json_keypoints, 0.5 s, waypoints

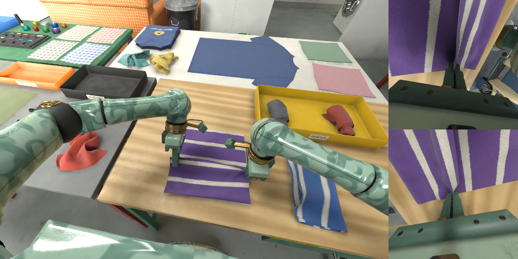R 385 -126 877, 0 0 -100, 100 4 0, 2. L 377 122 880, -50 -2 -87, -87 -5 50, 2. Base. Head 10 52. Camera 127 13 1406, 61 11 -79, 17 -99 0
{"right": {"points": [384.9, -125.5, 996.8, 374.0, -126.2, 876.8, 396.4, -125.4, 876.8]}, "left": {"points": [436.2, 124.7, 984.3, 367.2, 121.3, 885.5, 386.2, 122.4, 874.6]}, "base": [0.0, 0.0, 0.000], "head": [0.173, 0.907]}

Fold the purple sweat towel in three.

{"right": {"points": [384.3, -125.8, 996.3, 354.4, -127.2, 876.2, 414.8, -125.0, 876.4]}, "left": {"points": [436.4, 125.5, 983.9, 350.9, 121.2, 894.6, 402.9, 124.2, 864.8]}}
